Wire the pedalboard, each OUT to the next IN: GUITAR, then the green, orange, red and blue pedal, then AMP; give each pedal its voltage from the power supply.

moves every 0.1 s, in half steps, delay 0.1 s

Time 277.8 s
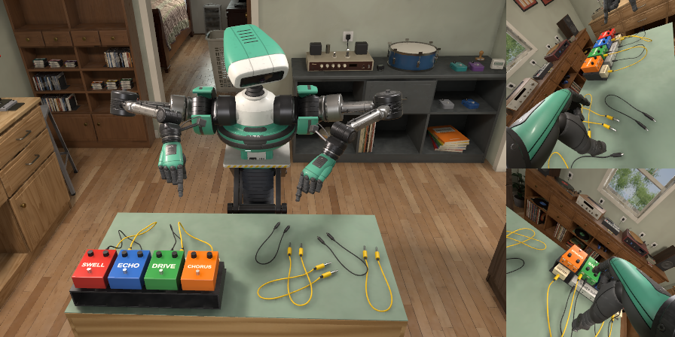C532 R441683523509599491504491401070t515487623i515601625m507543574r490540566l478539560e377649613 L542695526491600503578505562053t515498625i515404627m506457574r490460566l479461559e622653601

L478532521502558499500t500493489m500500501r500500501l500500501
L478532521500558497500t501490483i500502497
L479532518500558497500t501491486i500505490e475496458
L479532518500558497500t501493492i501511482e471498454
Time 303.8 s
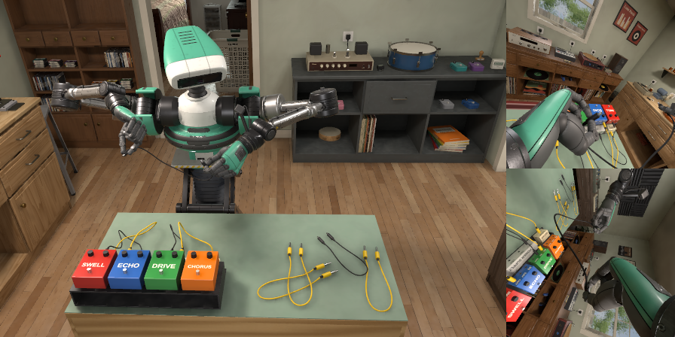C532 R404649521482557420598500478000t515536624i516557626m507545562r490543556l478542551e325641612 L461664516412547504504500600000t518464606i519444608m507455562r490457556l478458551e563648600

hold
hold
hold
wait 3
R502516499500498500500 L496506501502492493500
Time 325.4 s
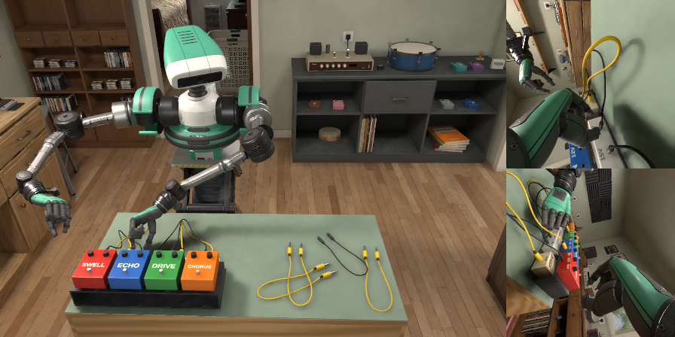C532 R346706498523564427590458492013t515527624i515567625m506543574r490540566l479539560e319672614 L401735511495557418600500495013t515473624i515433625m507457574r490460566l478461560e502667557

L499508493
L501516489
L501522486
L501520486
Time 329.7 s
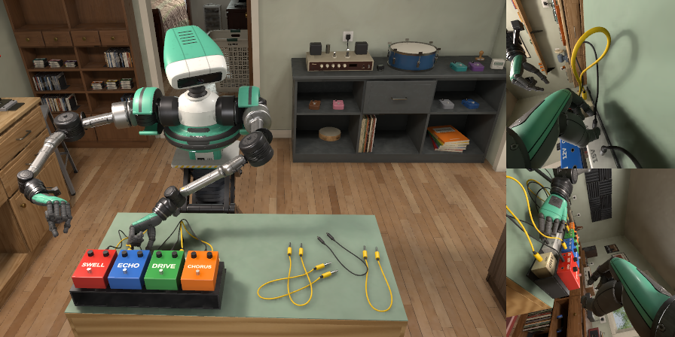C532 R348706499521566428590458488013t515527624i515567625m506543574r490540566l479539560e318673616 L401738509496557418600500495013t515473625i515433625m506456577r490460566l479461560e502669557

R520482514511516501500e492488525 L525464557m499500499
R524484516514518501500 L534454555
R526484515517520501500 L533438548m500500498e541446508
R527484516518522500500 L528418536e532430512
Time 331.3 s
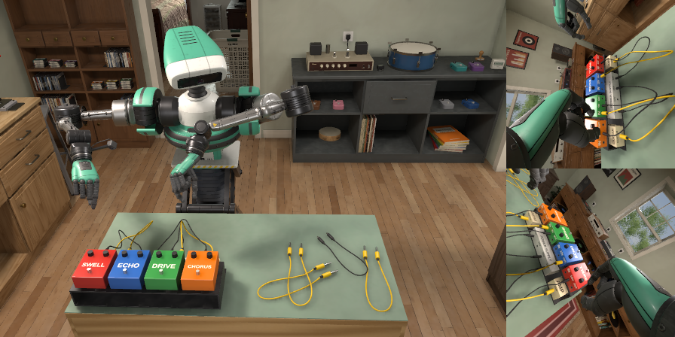C532 R371691516493595471548477415013t515527624i515567625m506543574r490540566l479539560e317665620 L450692522523589462580505559013t515473625i515433625m506456575r490460566l479461560e539637577

R529478515515526487500 L595476488524452525500e562518542
R530480517515526487500 L595478488522454526500e559522545
R528482518515526487500 L596478489518454527500e557526549
R530480519514526486500 L597480491516454528500e558532553
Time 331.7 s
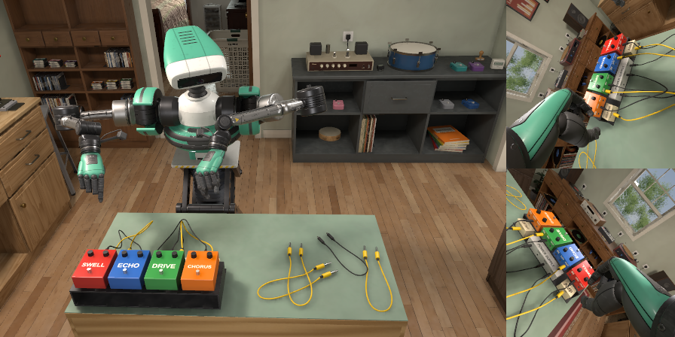C532 R377687519497598481531483407013t515527624i515567625m506543574r490540566l479539560e318664616 L467688520515597481558507581013t515473625i515433625m506456575r490460566l479461560e549640584

R528482521513526484500 L594482493515454530500e554534554
R527482519511524485500 L585480496511458528500e545530553
R523484515510522487500 L576480496505464525500
R518490511507516489500 L558486498503472519500
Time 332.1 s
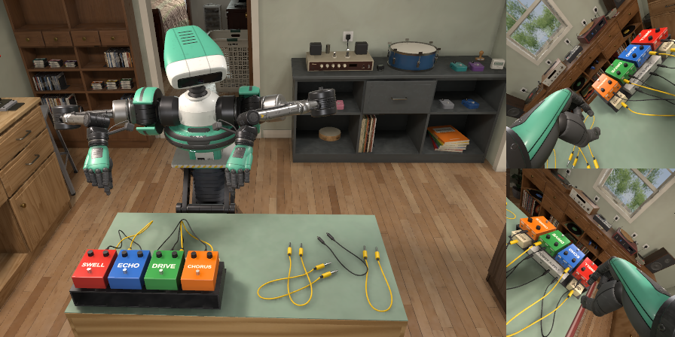C532 R383684523505599489511489401013t515527624i515567625m506543574r490540566l479539560e320661612 L486684520498600492528508596013t515473625i515433625m506456575r490460566l479461560e561647596

R512492508505512493500 L540488498503478513500
L520494499502488506500
R501498502502502499500
L500498500500500500500
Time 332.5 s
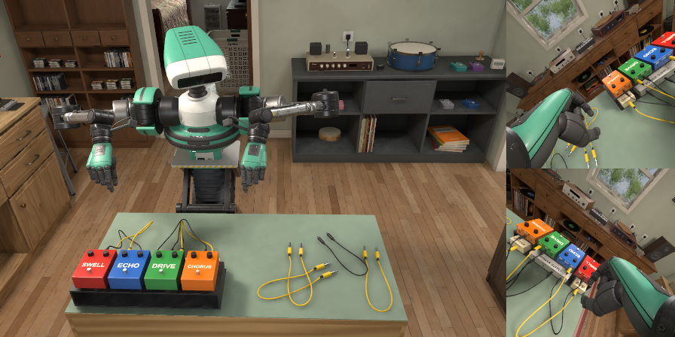C532 R385682525509599492504491400013t515527624i515567625m506543574r490540566l479539560e320661610 L493683519490599493514509599013t515473625i515433625m506456575r490460566l479461560e565651602

hold
hold
Rt499496501i499506501 L500500500
Rt499484502i499518502
Rt500471501i500529500
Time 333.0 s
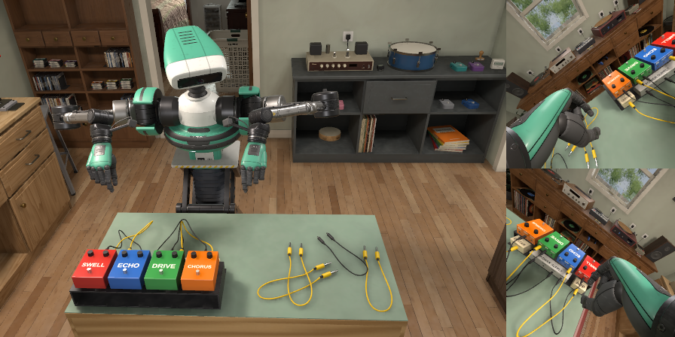C532 R385682525509599492503492400018t515524625i515571626m506543574r490540566l479539560e320661610 L493683519490599493514509599013t515473625i515433625m506456575r490460566l479461560e565651602

Rt501468498i501529498
Rt501477496i501520496
hold
hold
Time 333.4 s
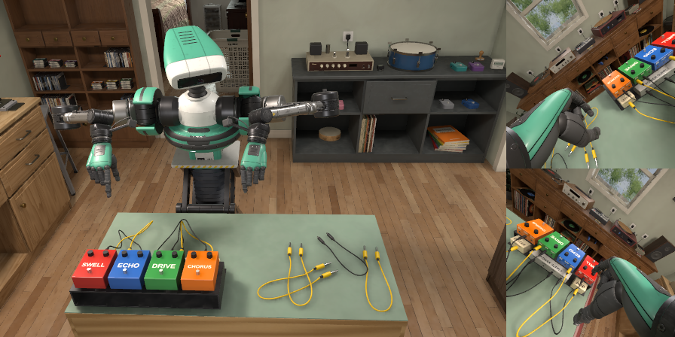C532 R385682525509599492503492400066t515492624i515602625m506543574r490540566l479539560e320661610 L493683519490599493514509599013t515473625i515433625m506456575r490460566l479461560e565651602

hold
hold
hold
B499503503
B497512511
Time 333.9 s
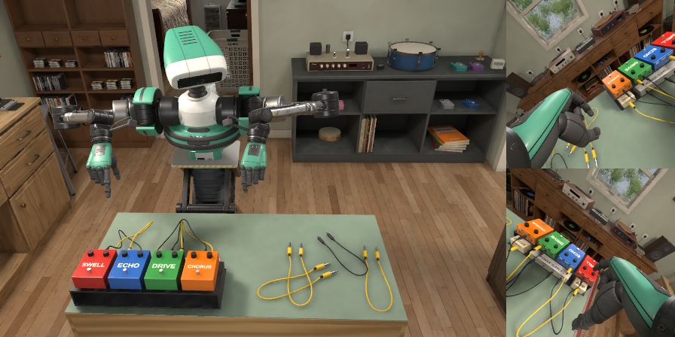C532 R386683525509599492504492400071t515488623i515605623m506543574r490540566l479539560e321661610 L493683520490599493514508599013t515473625i515433625m506456575r490460566l479461560e566651602

B495523522
B492533531
B489540538
B488545542
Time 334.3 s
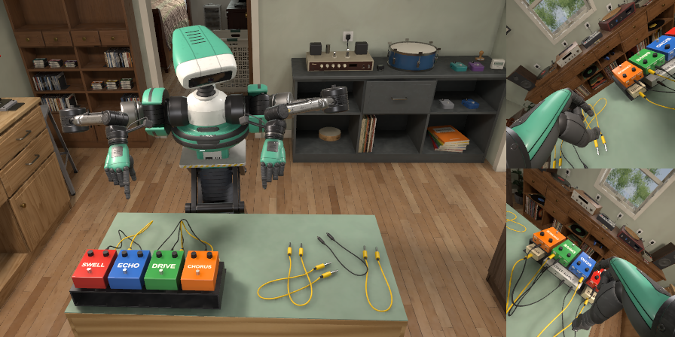C532 R404683523510599493511492401071t515488623i515605623m506543574r490540566l479539560e331661605 L512683525491599492507508599013t515473625i515433625m506456575r490460566l479461560e576651611

B489545542
B489541539
B491534534
B494526525
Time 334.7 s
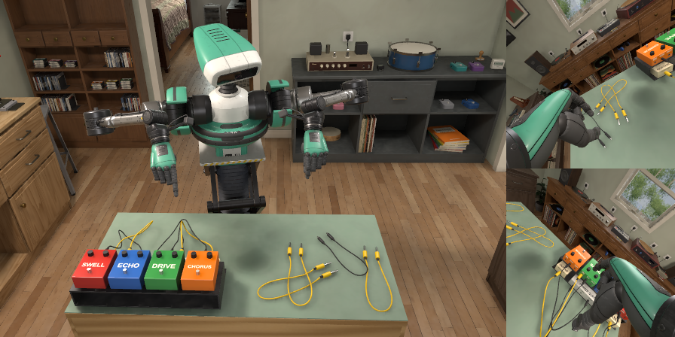C532 R442682524510599494524492403071t515488623i515605623m506543574r490540566l479539560e360661594 L548683540491599491494509599013t515473625i515433625m506456575r490460566l479461560e601651636

B497515514
B499509508
B502515515
B504528527
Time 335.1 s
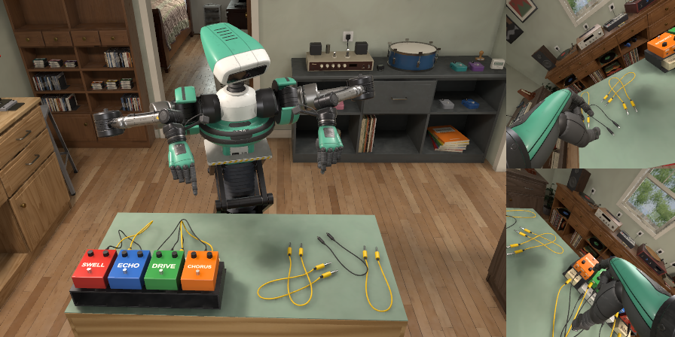C532 R449682524511599494527491404071t515488623i515605623m506543574r490540566l479539560e366661593 L555682544492599491491509599013t515473625i515433625m506456575r490460566l479461560e606651641

B505541539
B506549547
B506552550
B506548547
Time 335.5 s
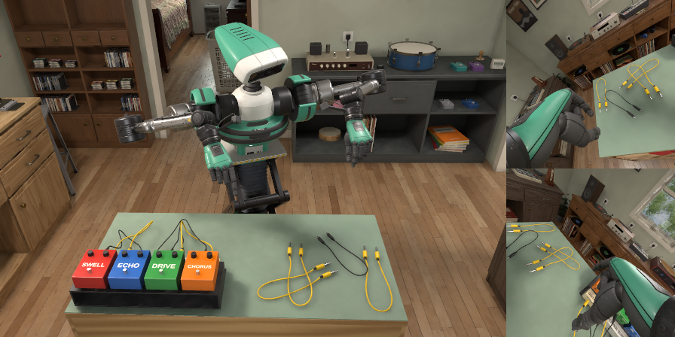C532 R490682523511599496540492409071t515488623i515605623m506543574r490540566l479539560e397661579 L592683557493599490477508597013t515473625i515433625m506456575r490460566l479461560e628651661

B505539538
B503526526
B501512512
hold
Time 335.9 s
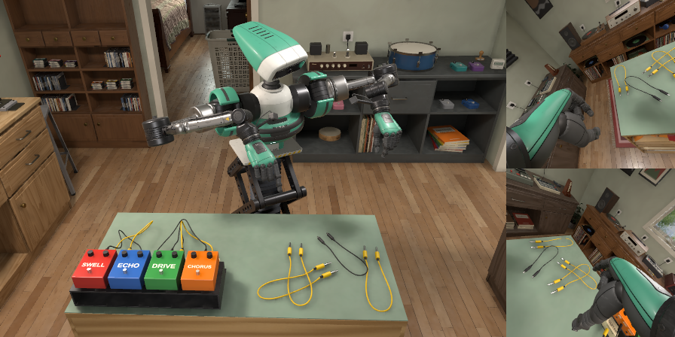C532 R512682526511599497547492412071t515488623i515605623m506543574r490540566l479539560e414661574 L611683568494599489469509595013t515473625i515433625m506456575r490460566l479461560e638651673

hold
hold
hold
hold
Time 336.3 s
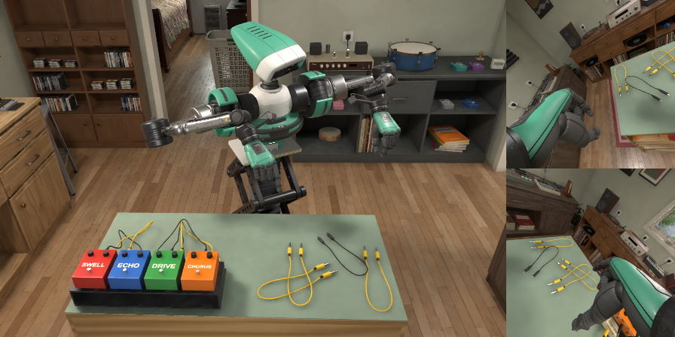C532 R511683525512599497547492412071t515488623i515605623m506543574r490540566l479539560e415661573 L609682567495599489469509595013t515473625i515433625m506456575r490460566l479461560e638651674

hold
hold
hold
hold
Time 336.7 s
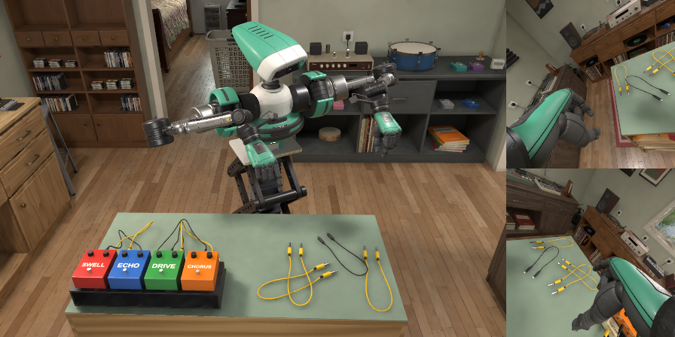C532 R511682525512599497547492412071t515488623i515605623m506543574r490540566l479539560e415661573 L610682568494599489469509595013t515473625i515433625m506456575r490460566l479461560e639651674

hold
R511508501500488500500t500505502i500496502
R521516500501476502500t500507502i500493502
R531526497501464502500
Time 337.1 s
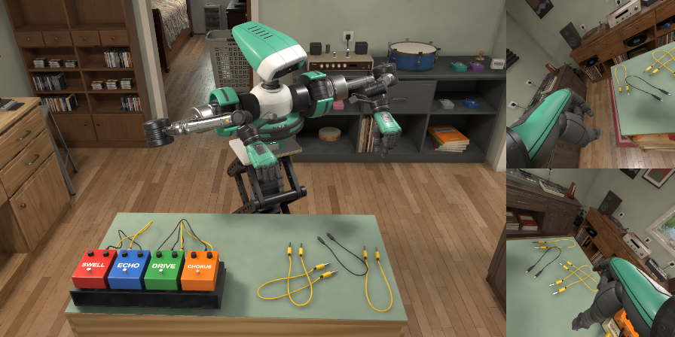C532 R513684526512599498554492416066t515492624i515602625m506543574r490540566l479539560e416661573 L610683568494599489469509595013t515473625i515433625m506456575r490460566l479461560e639651674

R539534496501456502500i500496500
R544540497503448500500t500504500i500495500
R550540497503444500500t500507500i500492500
R553540497501442502500t500509498
